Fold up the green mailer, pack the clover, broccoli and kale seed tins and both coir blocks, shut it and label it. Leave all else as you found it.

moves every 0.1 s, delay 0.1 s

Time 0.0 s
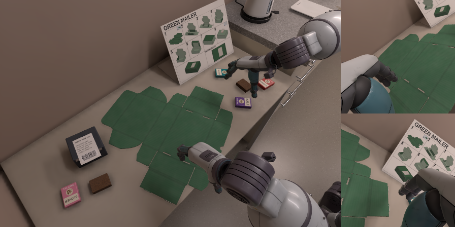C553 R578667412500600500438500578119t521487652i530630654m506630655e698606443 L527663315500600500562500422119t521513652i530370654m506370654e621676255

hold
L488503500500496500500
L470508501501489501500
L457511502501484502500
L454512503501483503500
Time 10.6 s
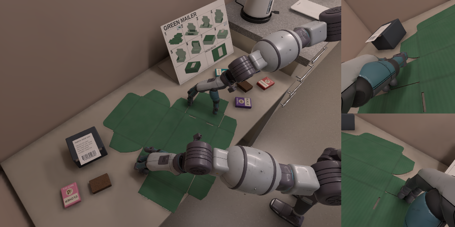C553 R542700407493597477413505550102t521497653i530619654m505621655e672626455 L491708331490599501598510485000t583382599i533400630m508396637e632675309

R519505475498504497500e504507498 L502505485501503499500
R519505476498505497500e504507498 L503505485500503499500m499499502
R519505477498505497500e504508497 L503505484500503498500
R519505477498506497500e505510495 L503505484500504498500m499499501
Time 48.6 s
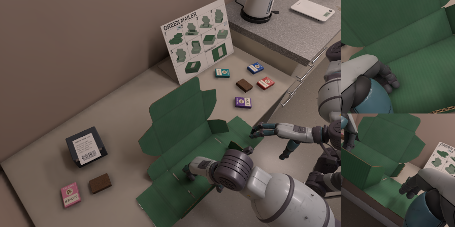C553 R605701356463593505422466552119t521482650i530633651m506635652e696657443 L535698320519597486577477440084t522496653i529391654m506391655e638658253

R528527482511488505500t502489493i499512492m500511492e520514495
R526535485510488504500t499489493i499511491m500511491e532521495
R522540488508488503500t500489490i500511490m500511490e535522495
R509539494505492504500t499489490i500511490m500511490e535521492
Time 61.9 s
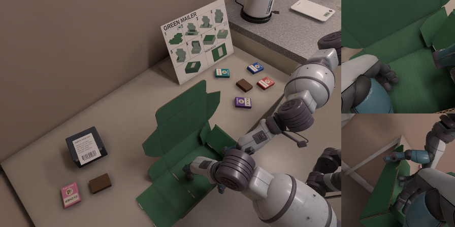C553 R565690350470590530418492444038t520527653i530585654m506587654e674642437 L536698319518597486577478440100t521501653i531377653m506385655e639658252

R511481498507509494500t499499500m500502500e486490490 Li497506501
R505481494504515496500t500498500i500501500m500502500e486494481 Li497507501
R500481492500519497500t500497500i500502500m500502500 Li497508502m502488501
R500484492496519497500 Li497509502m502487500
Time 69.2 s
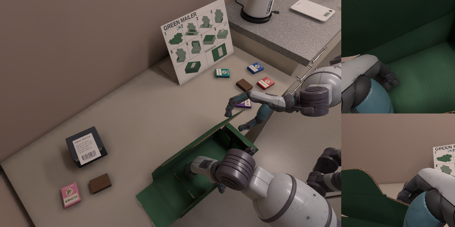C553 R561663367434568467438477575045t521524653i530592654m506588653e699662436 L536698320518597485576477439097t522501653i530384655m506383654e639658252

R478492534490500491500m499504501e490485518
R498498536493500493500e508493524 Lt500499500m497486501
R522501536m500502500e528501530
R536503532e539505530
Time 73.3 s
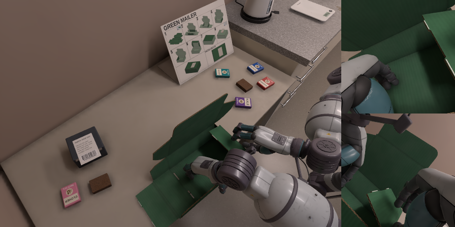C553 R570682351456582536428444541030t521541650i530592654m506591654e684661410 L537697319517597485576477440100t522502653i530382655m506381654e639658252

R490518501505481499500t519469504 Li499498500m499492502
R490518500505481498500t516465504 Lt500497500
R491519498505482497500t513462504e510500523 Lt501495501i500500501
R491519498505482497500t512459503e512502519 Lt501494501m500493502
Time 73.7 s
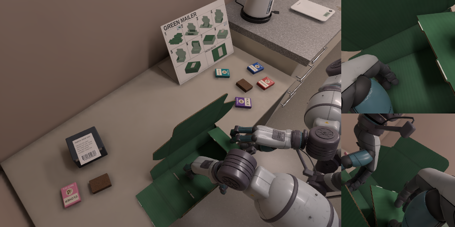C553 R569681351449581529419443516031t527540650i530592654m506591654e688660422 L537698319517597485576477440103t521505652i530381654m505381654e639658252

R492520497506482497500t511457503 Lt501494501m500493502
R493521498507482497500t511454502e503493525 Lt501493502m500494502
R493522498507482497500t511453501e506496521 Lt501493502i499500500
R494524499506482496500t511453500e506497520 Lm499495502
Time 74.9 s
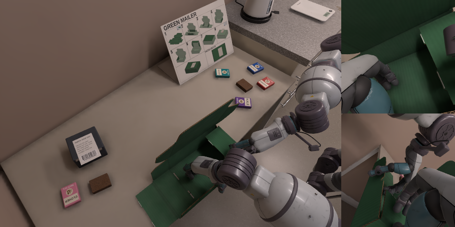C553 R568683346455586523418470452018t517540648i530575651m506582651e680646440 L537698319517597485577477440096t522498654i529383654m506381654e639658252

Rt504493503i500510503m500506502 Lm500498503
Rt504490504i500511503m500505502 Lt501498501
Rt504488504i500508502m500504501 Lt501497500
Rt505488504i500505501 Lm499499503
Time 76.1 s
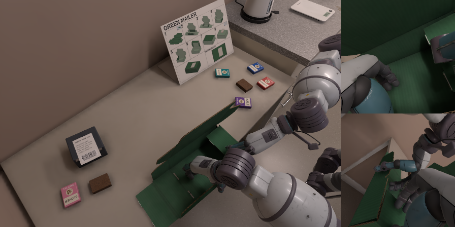C553 R567682346469590532414488450038t520532651i529590654m506591654e673643435 L536698320517597485577477440094t522499653i530386655m506384655e638658253

R500498500508501488500t500499500i501499500 Lt499500500i501495499
R501506498503501497500 Lt499500500i501494499m498495501
R499515499497500506500t500500501i501499501 Lm498494501
R493519501492497509500 Li501493499
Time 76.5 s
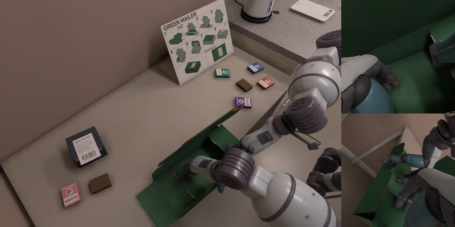C553 R568682348483589541413506451046t521525653i530591654m506591654e667637431 L536698320517597485577477440094t522500653i530386655m506385655e638658253

R488518503492495507500
R489513502495497504500 Li501493499
Lt500501500m497495501
hold
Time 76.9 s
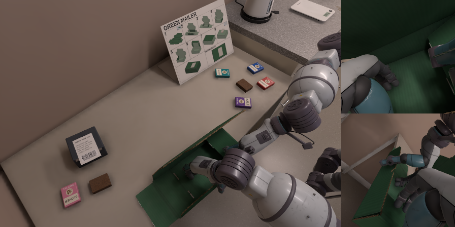C553 R566687348472590532415492447047t521524654i530591655m506591654e673642434 L536698320518597485577477440096t521500653i530385655m506384654e638658252

Li501492499
Rt500501499 Lm497494502
Ri499500499
R498504500t500502499 Li502492499
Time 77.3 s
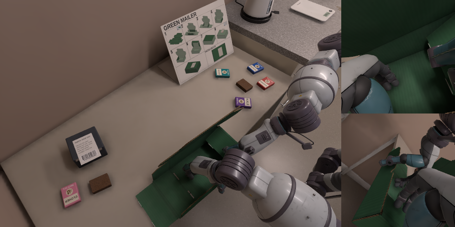C553 R566687348471590532415491447047t521524653i530591655m506591654e673642434 L536698320518597485576477440097t521501653i529385655m506383654e638658252

hold
Rt501502500 Li502491499
R497504499
hold
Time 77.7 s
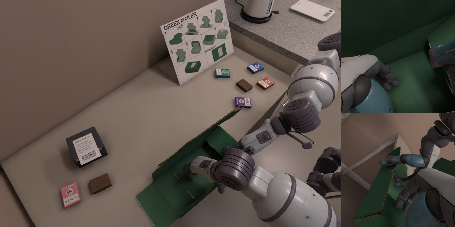C553 R566687348471590532415491447046t521525653i529592654m506591654e673642435 L536698320518597485576477440097t521501653i529384655m506383654e638658252

Rt501500500i501500500 Li502490498m497494501
R496509499t500499500i501497500m500496500 Lt501499500
R494516498i501496500 Li503490498
R494521498e501503496 Lt501499501m497494502
R495521498t500506500i500498500m501500500
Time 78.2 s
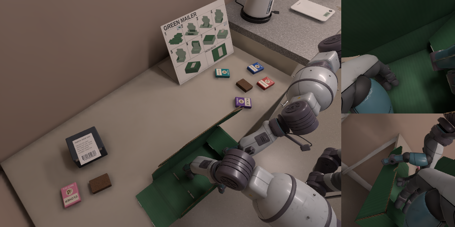C553 R565691347471590532415491447044t521524653i530589654m506587654e674643434 L536698319518597485576477440097t521501653i529384654m506383654e639658252

R496515499m500501500 Li503490499
R497509499t501508500i500499500m500500499
Rt502508499i500497500m500498500
Rt502509499
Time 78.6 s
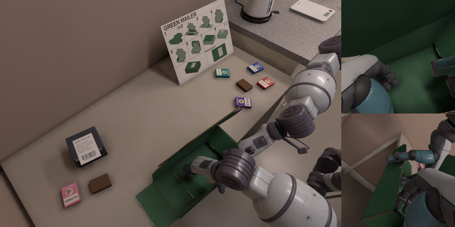C553 R565694347471590532415491447042t520525653i530589654m506587654e674644433 L536697319518597485576477440099t521502654i530383655m506382654e639658252

Rt502510498i500495499m500498500 Lt501498500
Rt502511498
Rt503511498i500495499m500498499 Li503490498
Rt503512498i500495499
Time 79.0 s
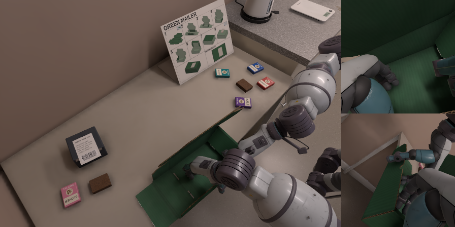C553 R566695347471590532415492448039t520527653i530587654m506585654e674644433 L536697319518597485576477440097t522501654i530383655m506382654e639658252

Rt503513498i500494499 Lt500499499
Rt503514498m500499500 L501516497
Rt503515498i500494499m500499500 L501502497t500500499
L501489498495501492500t500501500
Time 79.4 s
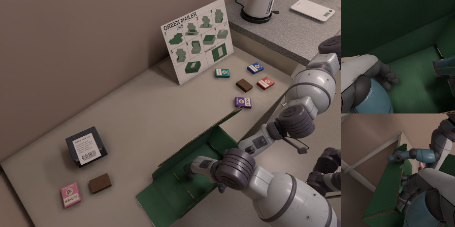C553 R566695347472590532415492448037t520527653i530585654m506584653e674644433 L537697319519597485576476440100t522499653i532376654m505381655e638658252

R496503499t504517497i500492499m500497500 L500480500497503494500i498505501m499498501
R499502500500500499500t503510498m500497500 L501475503500508497500i497509501m502503499
R502502500501500497500t501501500i499496499m500498500 L503478505502514498500t500501500m503505498
R502503499503500495500t500495501i499501500m500501501 L504484507503517498500m502505499
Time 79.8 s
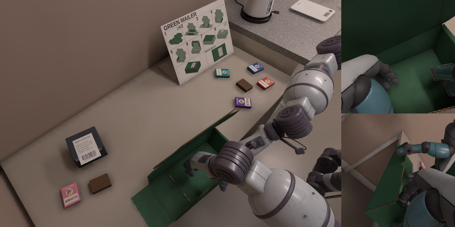C553 R564695347473591532415493447022t522539651i530582654m506581653e673644433 L537689320522596481570472434100t522501653i530381654m504379656e633654251

R500504498504500494500 L502487508504518498500
R500506499503500493500t500498501i500500501m500500501 L502488507505519498500
R500506499503500493500i501499500 L503487507505519499500e490494500
R501505499503500494500 L504487508505519499500
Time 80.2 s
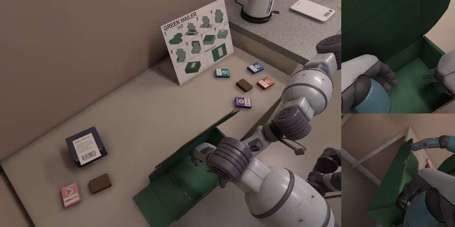C553 R565696347480591537415503447029t522534653i529584655m506582654e670642430 L538682323518597482549475416098t522501653i530382654m505383655e628650249

R502504499504500494500i500499500 L504487509505519499500
R501504500504500494500t500499500 L505488511505519498500
R500504499503500494500i500501500m500501500 L507492515504519497500
R500505499503501494500 L510497520503519496500
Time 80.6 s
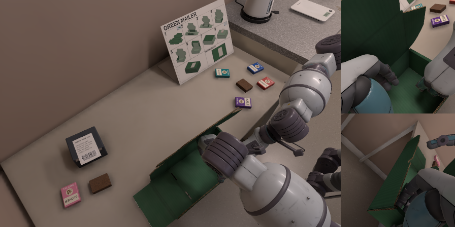C553 R565697347487590542416513447029t521533653i529584655m506581654e666639427 L540676328514598484523481404098t522501653i530382654m505383655e623647249

R500505500503501494500 L513498525503519496500
R501503500503500495500i500499500 L515500528502519495500m501499499
R501503500 L516502529502519495500
L516502530502518495500
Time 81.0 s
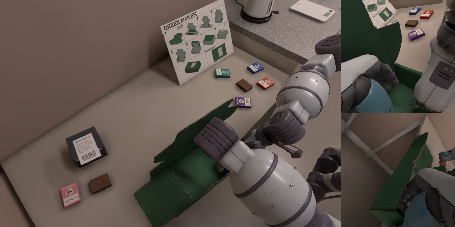C553 R565698347494589546417521449032t521532653i530585654m506582654e664637423 L545675338515597483494484401098t522501653i530382654m506384654e616645253

L517501531501518495500e483503524
L516501531501519495500e480497521
L516502531502519495500e476489516
L512501523501514496500m499499500e481490512
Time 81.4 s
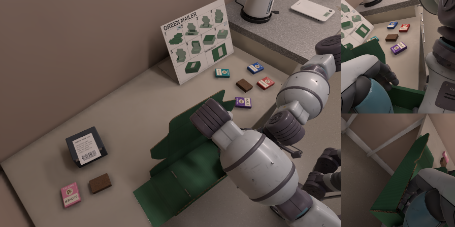C553 R565698347494589546417521449032t521531653i530585654m506582654e663637423 L552675351516597481466487407098t522501653i530382654m507383654e608644262

L506501512501507497500e491497508
hold
hold
hold
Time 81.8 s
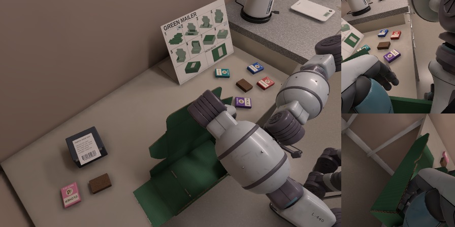C553 R565698347494589546417521449032t521531653i530585654m506582654e663637423 L555675356517597480456490411098t522501653i530382654m506383654e603642265

hold
hold
L501501500
hold
Lm499499501
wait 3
R502500500
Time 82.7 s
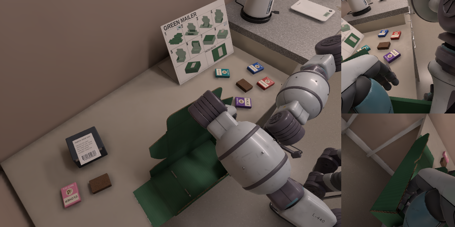C553 R565698347494589546417521449032t521531653i530585654m506582654e663637423 L555675356517597481457490411099t522501653i530382654m505382655e604642265

R503499501499500501500t501509498i500495499m500498499
R504498502499500502500t502519495i500488497m500494498e503499508 L500501500m500501499
R504498503499500502500t503520495i500487497
R504498503499500501500t502511498i500492498m500497499
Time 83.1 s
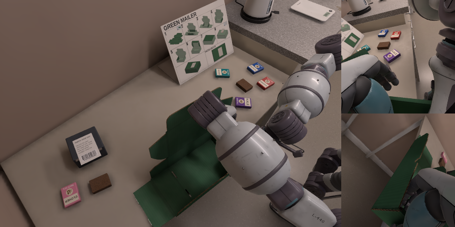C553 R567697348493589545416519448024t521537652i530582654m506579653e664637425 L555675355517597481457490410098t522501653i530382654m505383655e604642265

R504499502499500501500t502512497i500490497m500497499
R504498502499500501500t503515496i500488497m500496499
R504498502499500501500t503517495i500487496
R504498503499500501500t503518495i499486496m500494498
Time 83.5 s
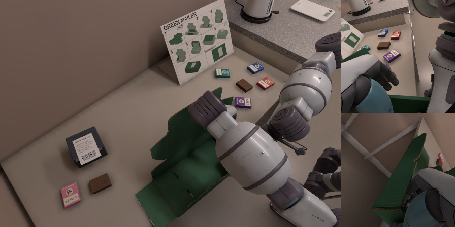C553 R568696349491590543416516448021t521538652i530581654m506579653e666638428 L555675355517597481457490410098t522501653i530382654m506383654e604642265

R504498502499500501500
R502499501500500501500i499486496m500493498
R501500500t504517495
Lm501500500
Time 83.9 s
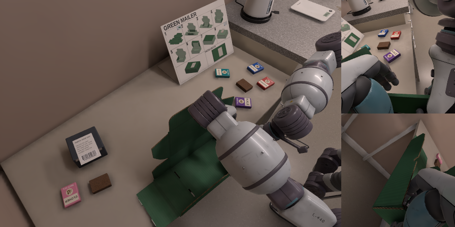C553 R569696349489590542416514448017t521541652i529579653m506577653e667639430 L555675356517597480457490410098t522501653i530382654m505383654e604642265

hold
Rt503516495i500488497m501494498
hold
R500499500
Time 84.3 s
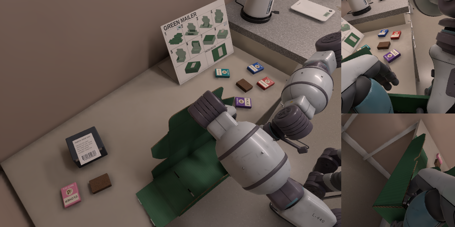C553 R569696349489590542416515448014t521542651i530577653m506576653e667639430 L555675355517597480457490410098t522501653i530382654m506383654e604642265

R501498500t503516495i500488496m500494498 Lm499499500
R502497501
R502498501
hold
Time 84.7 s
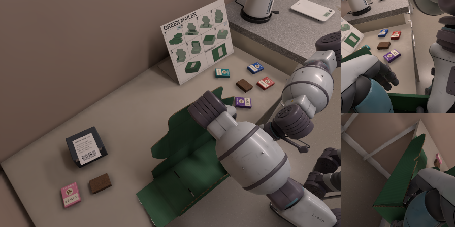C553 R570695350489590542416514448012t521543651i530576653m506575653e667638430 L555675355517597481457490410098t522501653i530382654m506383654e604642265

Ri499488496m500493497
hold
Lm500501500
hold
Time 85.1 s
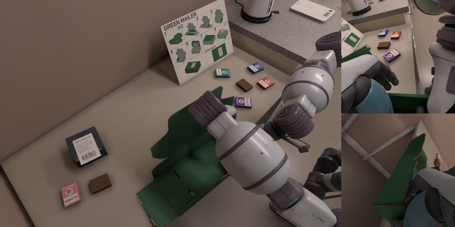C553 R570695350489590542416515448010t521544651i529574653m506574653e668638430 L555675355517597481457490410098t522501653i530382654m506382654e604642265

hold
hold
hold
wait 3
Lm500499500
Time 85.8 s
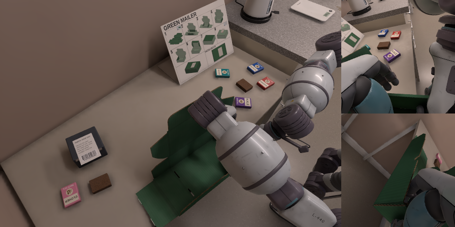C553 R570695350489590542416515448008t521545651i529574653m506573653e668638430 L555675355518597481457490410098t522501653i530382654m506383654e604642265

hold
hold
Rt503514496i500490497m500493497
hold
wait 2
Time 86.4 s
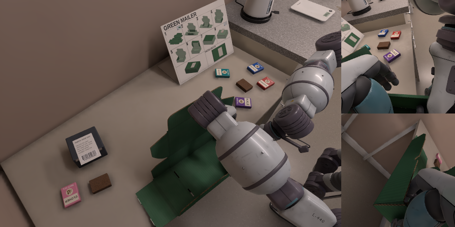C553 R570695350489590542416515448006t522546651i529573653m506573653e668638430 L555675355518597480457490410098t522501653i530382654m506383654e604642265

Rt501507498i500495499m500496499
Rt500499500i500501500m501500500
Rm500501500
Rt500499500 Lm500500501
Ri500501500m500501500
Rt500499500i500501500m500501500
Rt500497500i500504500m500504500 Lm500500499
Rt500496500i500504500 Lm500500499
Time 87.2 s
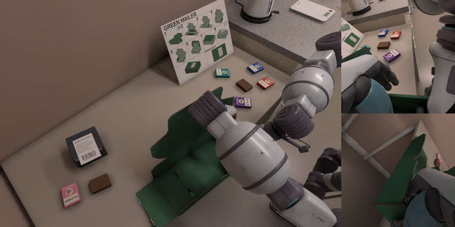C553 R570695350489590542416515448011t521543651i529575653m506575653e668638430 L555675355517596480457490410098t522501653i530382654m506383655e604642265

Ri500503500m500504500
Rt500498500i500501500
Ri500499500
hold
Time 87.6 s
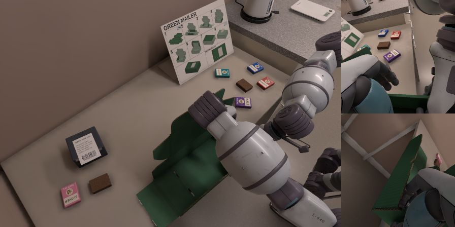C553 R570695350489590542416515448019t521539651i529579653m506579653e668638430 L555675355517597480457490410098t522501653i530382654m506383654e604642265

hold
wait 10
R493504501502499497500
R486508501504499494500
R488506500503499495500
